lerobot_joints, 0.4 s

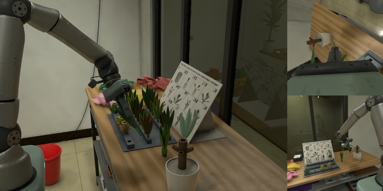R joints -49 13 -24 119 -38 57 17, 455 73 230, 24 -54 -81, -47 66 -58, 2. Torso joints 505. Base. Camera 230 -918 703, 26 89 -37, 96 -29 -2
{"j1.pos": -49.3, "j2.pos": 12.9, "j3.pos": -23.5, "j4.pos": 119.4, "j5.pos": -38.0, "j6.pos": 57.1, "j7.pos": 16.8, "grip.pos": 1, "t1.pos": 505.5, "forward.pos": 0.0, "left.pos": 0.0, "turn_left.pos": 0.0}

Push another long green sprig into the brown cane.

{"j1.pos": -47.9, "j2.pos": 7.3, "j3.pos": -29.2, "j4.pos": 132.0, "j5.pos": -67.0, "j6.pos": 49.0, "j7.pos": 27.0, "grip.pos": 0, "t1.pos": 505.4, "forward.pos": 0.0, "left.pos": -0.2, "turn_left.pos": 0.0}
